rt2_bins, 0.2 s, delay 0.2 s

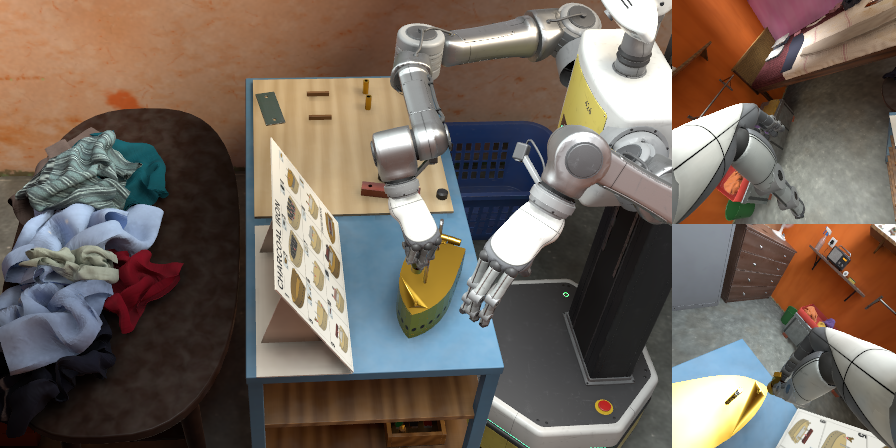R 505 301 196, 0 -1 -100, -36 93 -1, 0, tips 17 39 134, 18 58 136, 7 49 68, -11 46 60. L 460 604 466, 0 0 -100, -77 -64 0, 104, tips 9 10 133, 25 -112 135, 7 -113 135, -11 -113 131. Base. Camera 797 1433 1446, -8 -70 -71, -100 8 3

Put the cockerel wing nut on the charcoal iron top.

0 128 129 104 128 128 128 255 128 128 128 128 128 128 128 128 128 128 128 128 128 128 128 128 128 128 0 128 128 128 128 128 128 128 128 128 128 128 128 128 128 128
